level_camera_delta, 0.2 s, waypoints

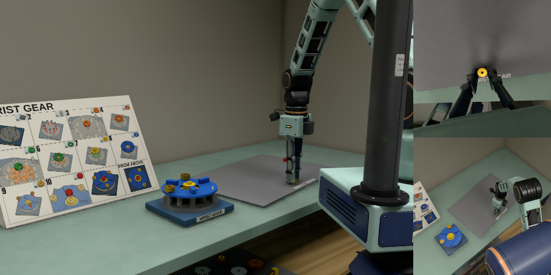R 258 353 1210, 0 100 0, 58 0 82, 25. Base. Camera 386, 0 19 98, 100 0 0

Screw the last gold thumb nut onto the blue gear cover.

R501493500500497500495 B500500500
